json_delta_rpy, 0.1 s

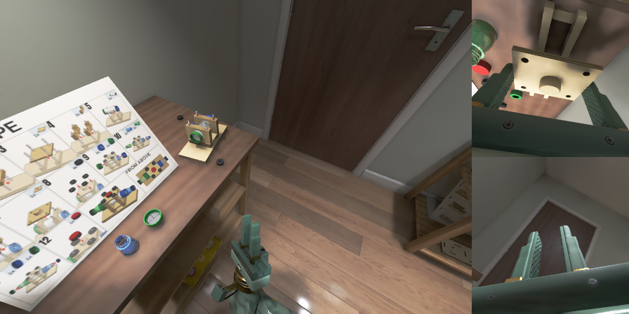R 376 -21 817, 60 0 80, -71 -46 54, 26. L 385 721 828, 41 -23 -88, 49 87 0, 85. Base. Head 3 48. Camera 215 4 1220, 67 3 -74, 5 -100 0

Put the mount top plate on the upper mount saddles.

{"left": {"position": {"x": 6.7, "y": -3.1, "z": 6.5}, "rotation": {"roll": 0.0, "pitch": -0.7, "yaw": 0.2}, "grip": 0.68}}
